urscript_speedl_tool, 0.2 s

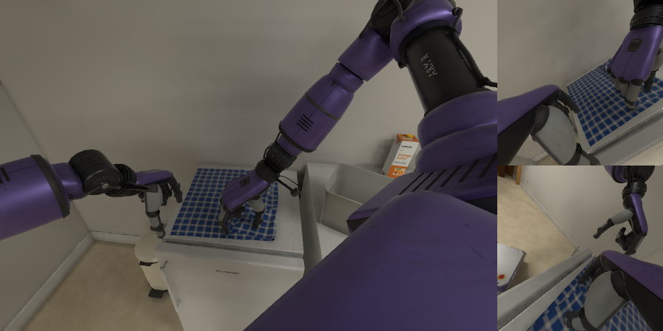R -25 698 590, 0 100 0, -98 0 -21, 59, tips 26 23 218, 27 141 219, 10 76 129, -17 70 116, -37 68 105. L -280 613 576, 14 99 -1, -11 0 -99, 96, tips 26 1 218, 26 -165 220, 11 -76 130, -17 -71 116, -37 -69 104. Head -38 34. Camera 726, 0 57 82, 100 -1 0

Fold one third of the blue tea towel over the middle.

speedl(in_tool([-0.002, 0.015, 0.001, 0.00, 0.00, 0.00]), a=5) # right
rq_move(155) # right
set_thumb([0.000, -0.011, 0.001]) # right
set_index([-0.005, 0.017, 0.001]) # right
set_middle([0.000, 0.000, 0.000]) # right
set_ring([0.000, 0.000, 0.000]) # right
set_little([0.000, 0.000, 0.000]) # right
speedl(in_tool([0.000, 0.000, 0.000, 0.00, 0.00, 0.00]), a=5) # left
rq_move(110) # left
set_thumb([0.000, 0.000, 0.000]) # left
set_index([0.000, 0.000, 0.000]) # left
set_middle([0.000, 0.000, 0.000]) # left
set_ring([0.000, 0.000, 0.000]) # left
set_little([0.000, 0.000, 0.000]) # left
set_head([0.00, 0.00])
